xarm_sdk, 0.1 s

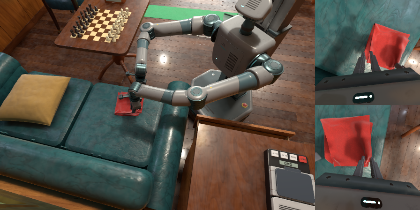R 658 -263 495, 16 -10 -98, -71 -70 -5, 22. L 771 -131 531, 18 -13 -97, -17 -98 10, 18. Camera 885 471 1604, -22 -44 -87, -85 52 -5
right.set_servo_cartesian([657.8, -262.7, 495.4, -177.3, -10.3, -45.8])
right.set_gripper_position(147)
left.set_servo_cartesian([771.1, -130.9, 531.5, 174.1, -11.7, -8.6])
left.set_gripper_position(120)

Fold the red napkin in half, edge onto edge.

right.set_servo_cartesian([655.3, -268.3, 478.0, -172.2, -10.1, -46.7])
left.set_servo_cartesian([771.0, -130.9, 531.5, 174.1, -11.7, -8.6])
